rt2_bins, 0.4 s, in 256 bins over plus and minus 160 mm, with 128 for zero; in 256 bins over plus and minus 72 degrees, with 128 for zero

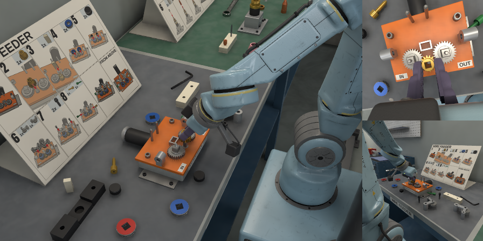R 335 187 89, 54 -3 -84, -4 -100 0, 17. Camera 63 773 698, 33 -68 -66, -91 -41 -3

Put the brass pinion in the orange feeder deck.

0 129 128 120 128 128 128 255
